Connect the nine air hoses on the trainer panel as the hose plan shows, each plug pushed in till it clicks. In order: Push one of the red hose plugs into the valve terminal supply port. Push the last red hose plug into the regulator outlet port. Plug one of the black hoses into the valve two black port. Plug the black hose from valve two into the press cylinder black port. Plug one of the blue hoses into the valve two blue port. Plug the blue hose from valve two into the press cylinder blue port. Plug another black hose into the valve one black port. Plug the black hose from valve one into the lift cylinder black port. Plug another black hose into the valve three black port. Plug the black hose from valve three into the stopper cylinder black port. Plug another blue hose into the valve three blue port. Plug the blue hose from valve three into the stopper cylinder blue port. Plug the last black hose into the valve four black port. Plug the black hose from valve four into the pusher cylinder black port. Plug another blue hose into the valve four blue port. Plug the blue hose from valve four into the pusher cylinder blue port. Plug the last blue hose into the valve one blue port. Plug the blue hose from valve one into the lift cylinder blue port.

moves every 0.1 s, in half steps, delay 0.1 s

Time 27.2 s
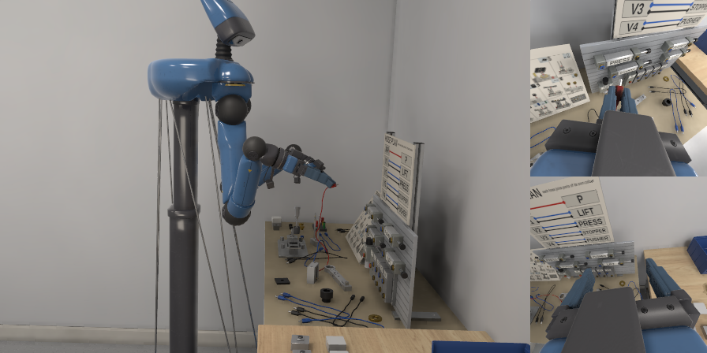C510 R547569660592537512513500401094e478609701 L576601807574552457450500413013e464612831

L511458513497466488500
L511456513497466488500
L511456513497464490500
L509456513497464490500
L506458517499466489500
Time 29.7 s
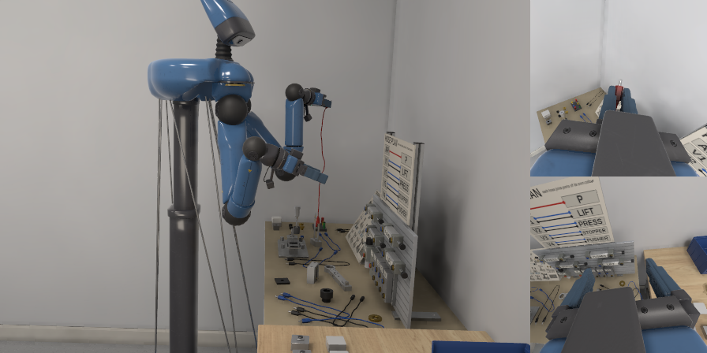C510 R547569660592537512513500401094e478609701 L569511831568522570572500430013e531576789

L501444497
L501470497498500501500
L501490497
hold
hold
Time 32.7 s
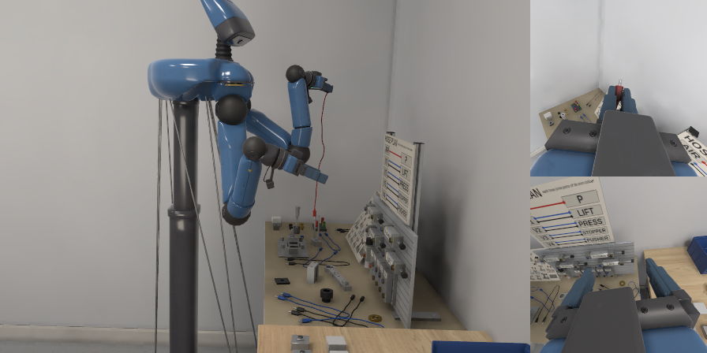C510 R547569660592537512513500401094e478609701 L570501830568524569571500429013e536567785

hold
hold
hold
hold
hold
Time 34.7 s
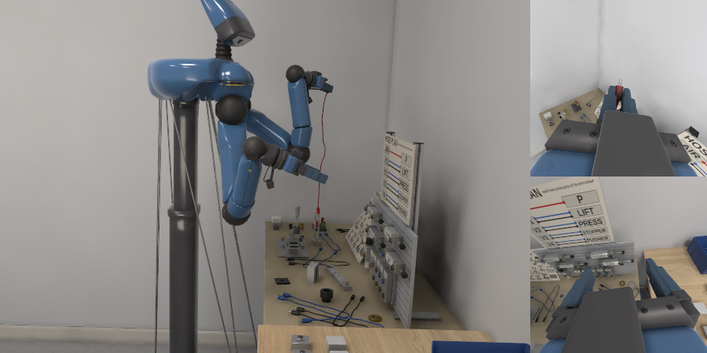C510 R547569660592537512513500401094e478609701 L570501830568524569571500429013e536567785

hold
hold
hold
hold
hold
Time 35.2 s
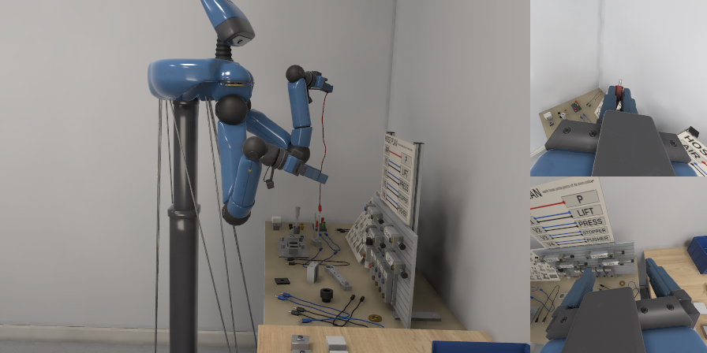C510 R547569660592537512513500401094e478609701 L570501830568524569571500429013e536567785

hold
hold
hold
hold
hold
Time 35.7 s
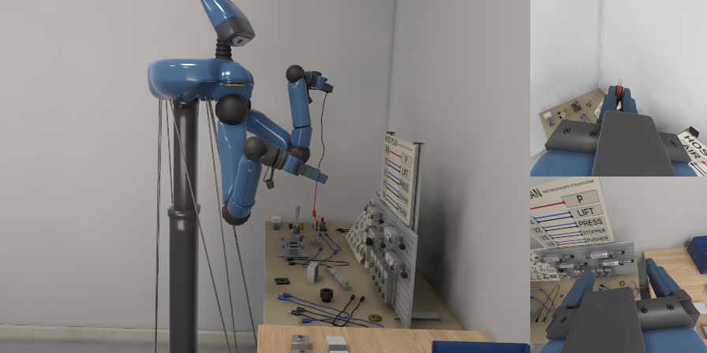C510 R547569660592537512513500401094e478609701 L570501830568524569571500429013e536567785

hold
hold
hold
hold
hold
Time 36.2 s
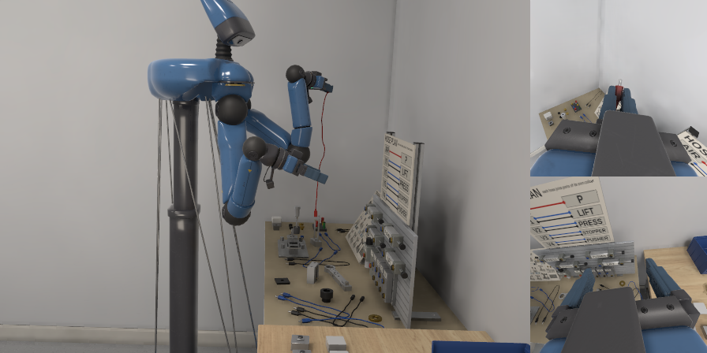C510 R547569660592537512513500401094e478609701 L570501830568524569571500429013e536567785

hold
hold
hold
hold
hold
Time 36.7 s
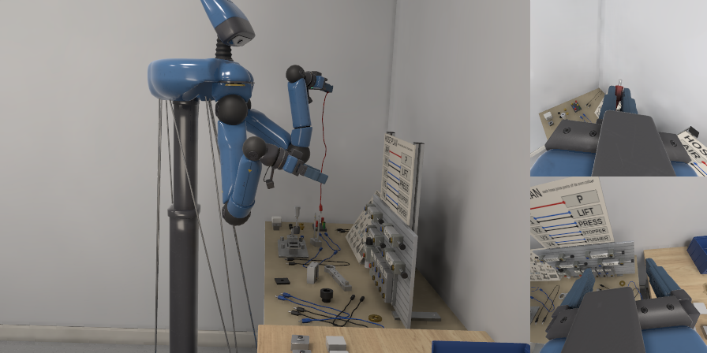C510 R547569660592537512513500401094e478609701 L570501830568524569571500429013e536567785

hold
hold
hold
hold
hold
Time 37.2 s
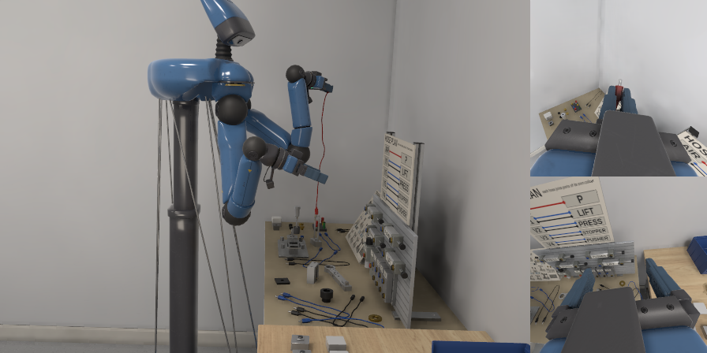C510 R547569660592537512513500401094e478609701 L570501830568524569571500429013e536567785

hold
hold
hold
hold
hold
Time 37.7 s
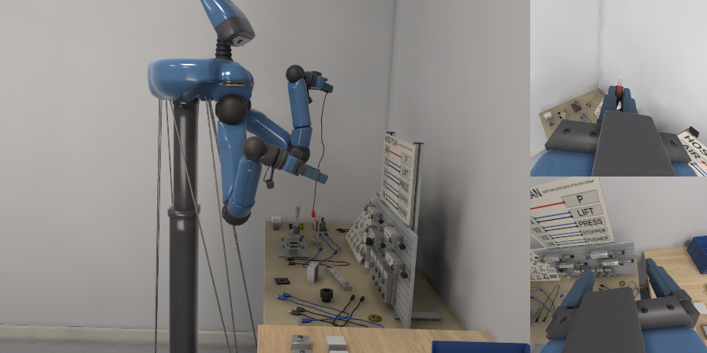C510 R547569660592537512513500401094e478609701 L570501830568524569571500429013e536567785

hold
hold
hold
hold
hold
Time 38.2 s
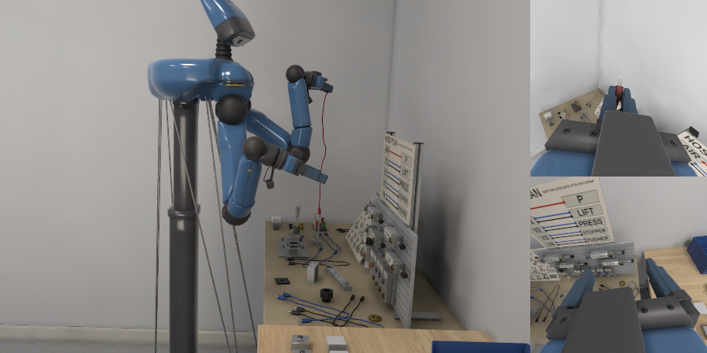C510 R547569660592537512513500401094e478609701 L570501830568524569571500429013e536567785

hold
hold
hold
hold
hold
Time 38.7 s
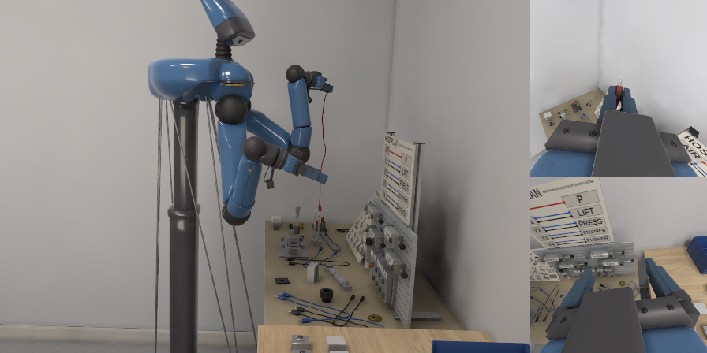C510 R547569660592537512513500401094e478609701 L570501830568524569571500429013e536567785

hold
hold
hold
hold
hold
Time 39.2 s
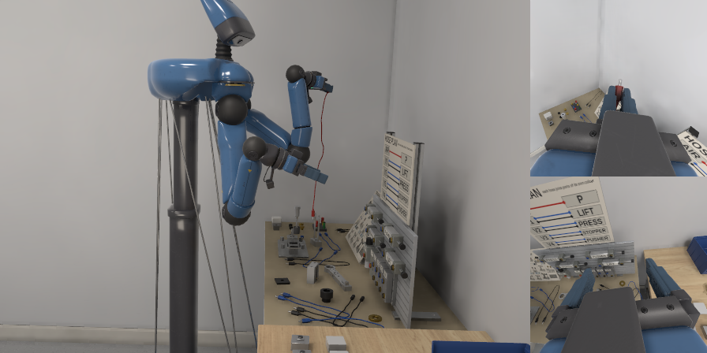C510 R547569660592537512513500401094e478609701 L570501830568524569571500429013e536567785

hold
hold
hold
hold
hold
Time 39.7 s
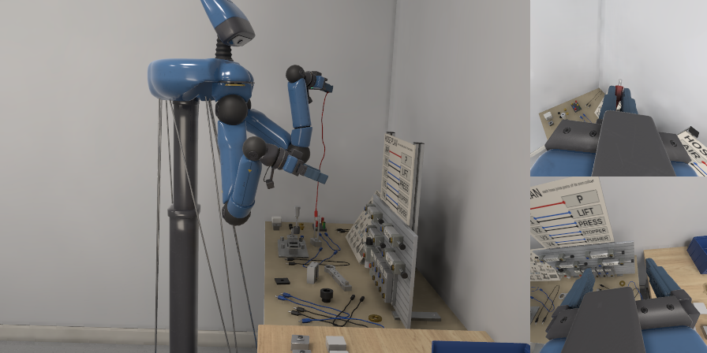C510 R547569660592537512513500401094e478609701 L570501830568524569571500429013e536567785

hold
hold
hold
hold
hold
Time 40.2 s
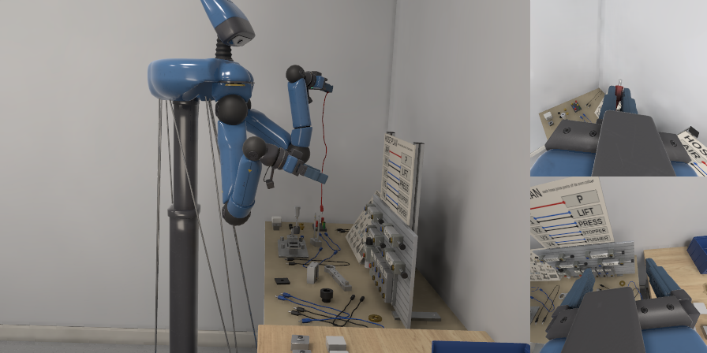C510 R547569660592537512513500401094e478609701 L570501830568524569571500429013e536567785

hold
B500499500
B499496500
B498491500
B497486500
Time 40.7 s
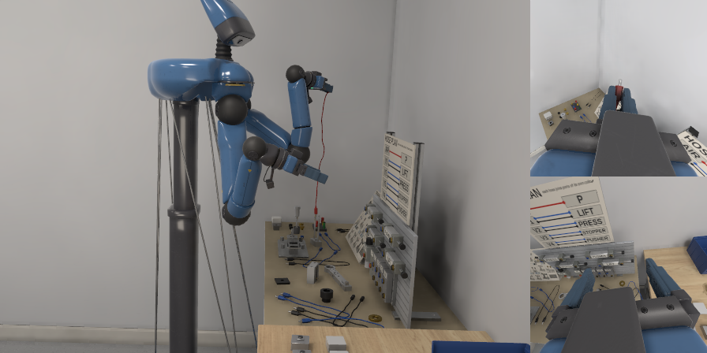C510 R547569660592537512513499401094e478609700 L570501830568524569571500429013e535567785

B496481500
B495477500
B494473500
B493470500
B493466500
